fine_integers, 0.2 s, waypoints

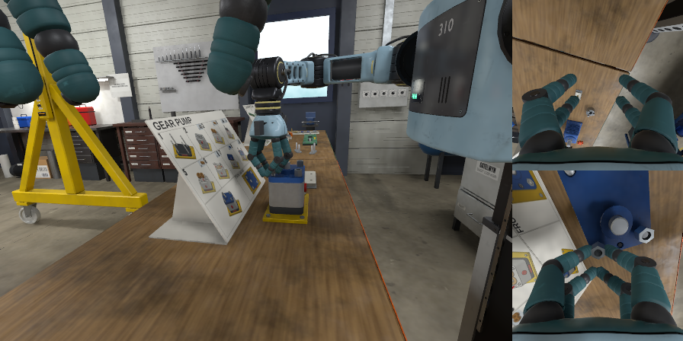R 409 -104 128, 1 0 -100, -95 33 -1, 11, tips 18 -13 130, 19 15 130, -19 4 130, -19 -7 130. L 380 377 310, 0 0 -100, -96 -27 0, 57, tips 18 37 131, 19 -36 131, -19 -37 131, -19 37 131. Base. Camera 311 475 294, 21 -94 -27, -98 -21 -5
40863,-10367,12756,-18197,25538,-50,1119,1826,-1285,13009,1857,1454,13033,-1857,360,12958,-1857,-690,12990,37966,37684,30983,25049,-18954,-37,5706,1830,3679,13079,1857,-3646,13108,-1857,-3669,13131,-1857,3653,13117,0,0,0

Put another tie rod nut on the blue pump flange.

41146,-10674,12717,-15793,27111,-64,0,1839,-74,12471,1857,-642,12033,-1857,-1404,11881,-1857,1231,11903,37946,37640,31002,25047,-18952,-32,5815,1831,3730,13079,1857,-3662,13110,-1857,-3671,13130,-1857,3673,13116,-3,2,1
